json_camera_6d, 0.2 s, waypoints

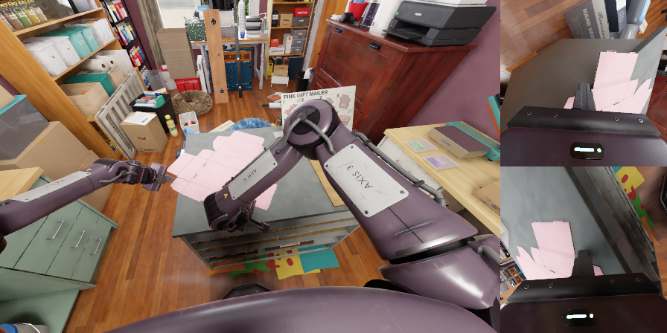R 1 181 681, 23 17 96, -34 94 -9, 0. L -376 59 789, 22 17 96, 33 -94 9, 0. Base. Head -9 49. Camera 647, 0 -66 -75
{"right": {"position": [0.001, 0.181, 0.681], "rotation": [0.915, 0.302, -0.268, -0.335, 0.938, -0.086], "gripper": 0.000}, "left": {"position": [-0.376, 0.059, 0.789], "rotation": [-0.919, -0.299, 0.259, 0.331, -0.939, 0.089], "gripper": 0.000}, "base": [0.000, 0.000, 0.000], "head": [-0.149, 0.851]}

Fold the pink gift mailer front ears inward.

{"right": {"position": [-0.014, 0.178, 0.684], "rotation": [0.915, 0.306, -0.263, -0.340, 0.936, -0.093], "gripper": 0.000}, "left": {"position": [-0.364, 0.062, 0.783], "rotation": [-0.918, -0.299, 0.259, 0.331, -0.939, 0.089], "gripper": 0.000}, "base": [0.000, 0.000, 0.000], "head": [-0.138, 0.853]}
